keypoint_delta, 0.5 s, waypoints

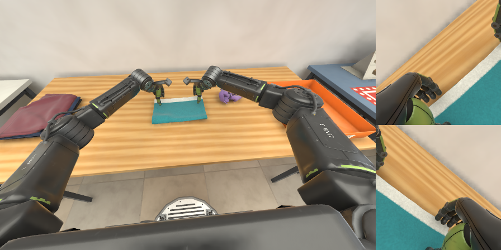R 52 470 569, -7 100 2, -19 -3 98, 52, tips 15 13 125, 21 80 125, 4 80 125, -12 81 122, -27 83 109. L -153 475 558, 6 100 2, -5 2 -100, 52, tips 15 -14 124, 21 -80 125, 4 -81 125, -13 -81 122, -28 -83 109. Base. Head -5 52. Camera 527, 0 79 61, 100 0 0

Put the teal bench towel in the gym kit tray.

R499526498502501495500501504t500500500i500501500m500500500r500500500l500500500 L500525494499500495500500504t500500500i500500501m500500500r500500500 B500500500
